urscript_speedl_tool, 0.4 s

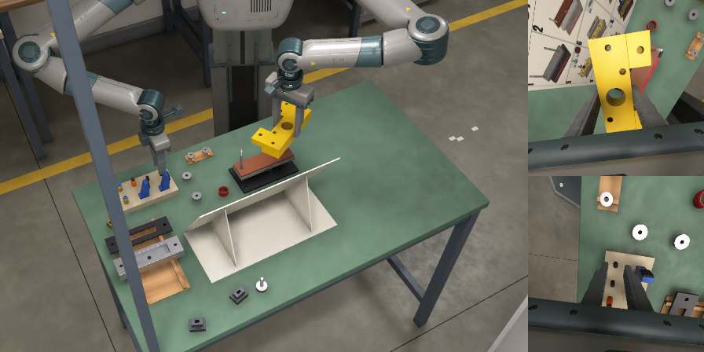R -295 1442 1242, -1 100 0, 48 1 -88, 29. L 91 1258 1233, 1 100 -2, -86 2 51, 56. Base. Camera 1506, 1 77 64, 100 -2 0

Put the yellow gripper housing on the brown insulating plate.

speedl(in_tool([-0.002, -0.001, 0.001, 0.00, 0.00, 0.00]), a=5) # right
rq_move(196) # right
speedl(in_tool([0.005, 0.133, 0.122, -0.01, 0.00, 0.91]), a=5) # left
rq_move(164) # left
set_base([0.000, 0.000, 0.000])
